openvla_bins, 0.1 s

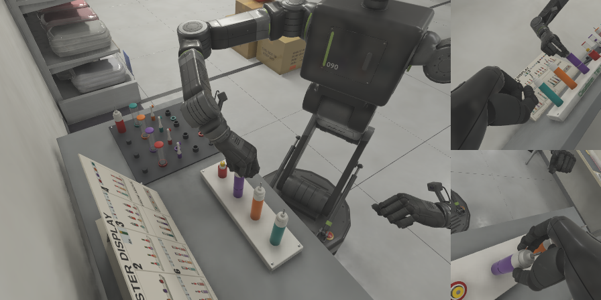R 42 56 792, -1 69 72, 94 25 -22, 26, tips 15 24 125, 24 64 126, 6 66 125, -10 41 66, -21 39 59. L 375 174 711, -80 49 35, 60 65 46, 0, tips 35 -65 102, 21 -42 64, 6 -40 64, -10 -38 59, -22 -37 55. Base. Camera 741, 2 -70 -72

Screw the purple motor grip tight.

128 128 128 127 141 143 24 129 133 127 128 126 127 128 127 127 128 128 127 128 129 126 128 128 128 128 128 128 0 128 128 128 128 128 128 128 128 128 128 128 128 128 128 128 128 128 128
